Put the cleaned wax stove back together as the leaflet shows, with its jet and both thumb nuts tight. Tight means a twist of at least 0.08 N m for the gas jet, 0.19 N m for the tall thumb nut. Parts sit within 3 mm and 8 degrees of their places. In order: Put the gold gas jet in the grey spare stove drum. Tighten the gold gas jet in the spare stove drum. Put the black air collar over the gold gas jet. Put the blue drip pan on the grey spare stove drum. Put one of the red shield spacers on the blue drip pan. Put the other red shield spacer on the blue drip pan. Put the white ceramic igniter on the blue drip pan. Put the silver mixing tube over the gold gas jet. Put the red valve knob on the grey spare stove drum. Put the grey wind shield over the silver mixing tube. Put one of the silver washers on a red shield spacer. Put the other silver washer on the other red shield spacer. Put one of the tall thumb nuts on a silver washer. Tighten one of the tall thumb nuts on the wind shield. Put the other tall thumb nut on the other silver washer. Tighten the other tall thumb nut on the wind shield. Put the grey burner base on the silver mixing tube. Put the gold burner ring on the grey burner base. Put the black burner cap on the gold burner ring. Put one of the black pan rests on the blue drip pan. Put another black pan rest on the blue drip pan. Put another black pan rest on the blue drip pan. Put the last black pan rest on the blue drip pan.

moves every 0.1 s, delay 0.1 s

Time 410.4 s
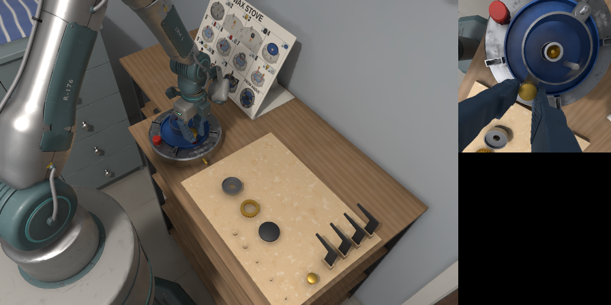C552 R473702424500600501566500575023e448555382

R499498497500509501500
R499498497500508501500
R499498498500506500500
hold
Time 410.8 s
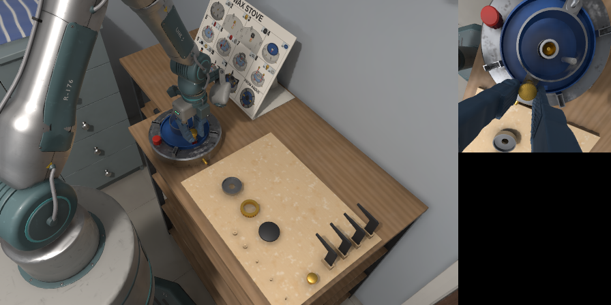C552 R473702424500600501574500568023e448555382

R499498499500502500500
hold
hold
R499498498500502500500
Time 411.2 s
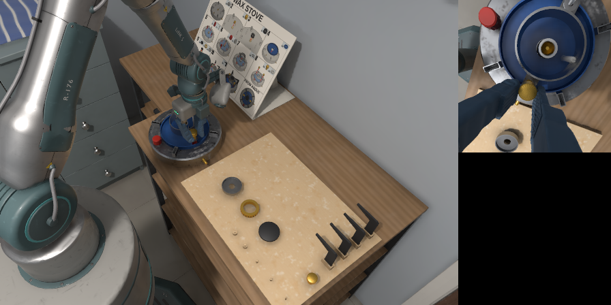C552 R473702423500600501575500567023e448555382

R499498498500504500500
R499498498500507500500
R499498498500509500500
R499498498500510500500
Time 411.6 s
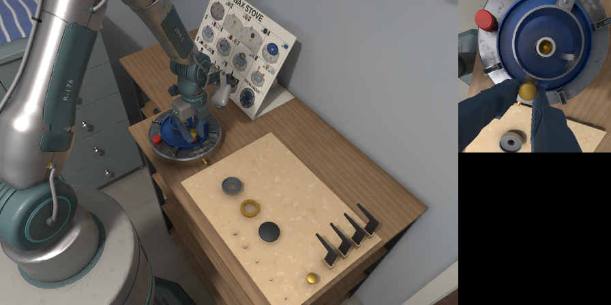C552 R473702423500600501580500560023e448555382

R499498498500509500500
R499498498500508500500
R499498498500506501500
hold
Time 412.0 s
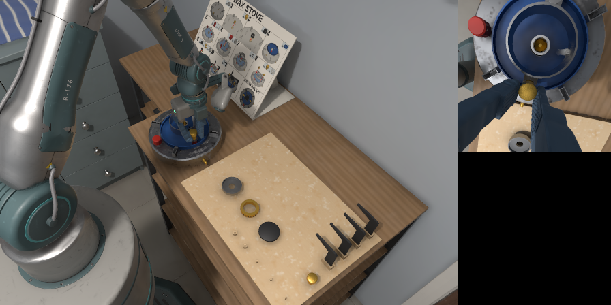C552 R473702423500600501586500551023e448555381

hold
R499498498500503500500
R499499498500505500500
R499499498500507500500
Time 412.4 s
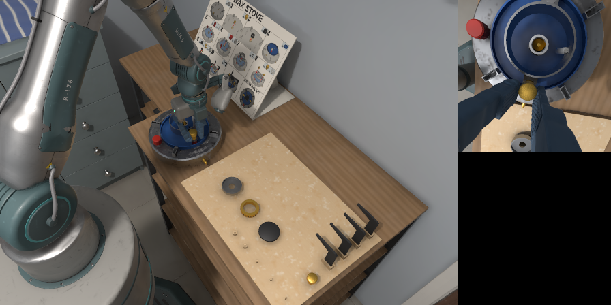C552 R473702423500600501588500547023e448555381

R499499498500509500500
R499499498499510500500
R499498498499509500500
R499498498500507500500
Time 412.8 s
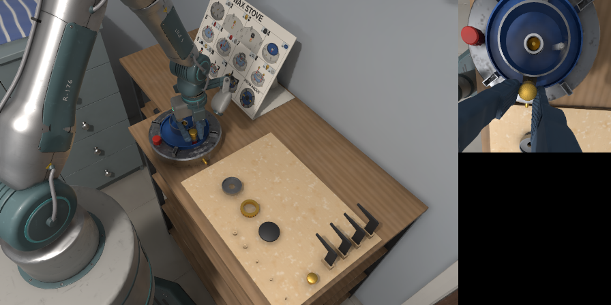C552 R473702422500600500593500536023e448555381

R499498498500506501500
hold
R499498499500502500500
hold
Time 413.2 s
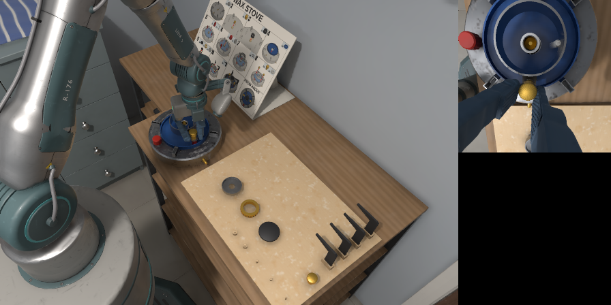C552 R473702422500600500595500531023e448554381

hold
R499498499500500500515
R499498499500500500508
hold
hold
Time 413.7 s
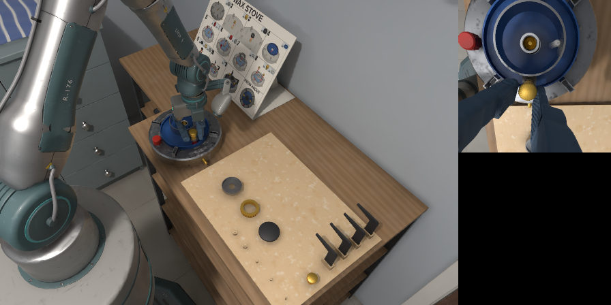C552 R473702422500600500595500530032e448554381

hold
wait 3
R500499500
R501499500501499500500
R501499501501493500500
